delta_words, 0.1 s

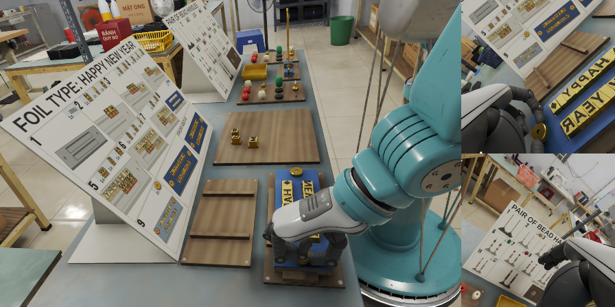R 79 60 954, 0 100 0, -92 0 38, 96, tips 15 -12 123, 21 106 124, 4 106 125. L 55 364 248, 0 100 0, 99 0 -12, 6, tips 9 -31 107, 27 -61 108, 6 -44 71. Base. Camera 379, -7 56 82, 99 13 0

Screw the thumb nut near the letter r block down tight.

R right 0 L down 1 near 1 close 5t497498499i502502499m500500500 B500500500
